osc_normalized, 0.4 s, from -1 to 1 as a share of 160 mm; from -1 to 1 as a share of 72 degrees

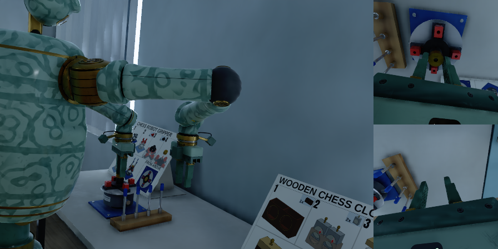R 377 -322 190, -1 0 -100, -34 -94 0, 36. L 427 -11 139, 0 0 -100, 46 89 0, 31. Base. Camera -598 -941 528, 83 54 -13, 55 -83 10

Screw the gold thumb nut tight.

[0.000, 0.000, 0.000, 0.000, 0.000, 0.000, 0.35, 0.004, 0.002, -0.001, -0.002, -0.001, -0.651, 1.00, 0.000, 0.000, 0.000]
